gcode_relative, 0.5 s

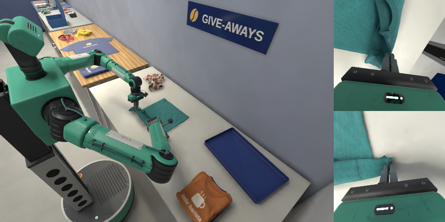R 525 -276 34, 34 0 -94, 1 -100 0, 4. L 503 47 94, -17 -10 -98, -97 -16 18, 2. Base. Camera 112 -840 950, 44 58 -69, 79 -61 0

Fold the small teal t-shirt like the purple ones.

T1 G91 G1 X0.1 Y-0.6 Z-0.2 A-0.4 B0.1 C0.0 S26.3
T2 G91 G1 X-2.3 Y0.3 Z1.4 A0.3 B-0.9 C-0.7 S0.0
